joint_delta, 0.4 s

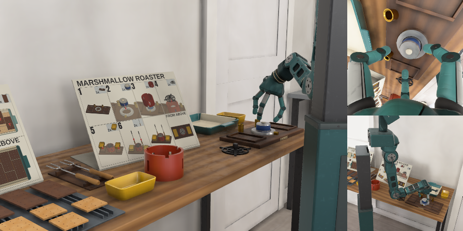R joints -2 2 106 33 -68 154, 460 107 87, 6 27 -96, -85 -50 -19, 79, tips 0 -45 152, 46 26 153, -40 23 153. Torso joints 811. Base. Camera -1131 469 408, 98 0 -20, -1 -100 0

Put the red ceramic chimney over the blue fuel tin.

R478500546497461503495t500500500i494496500m500500500 B500500500
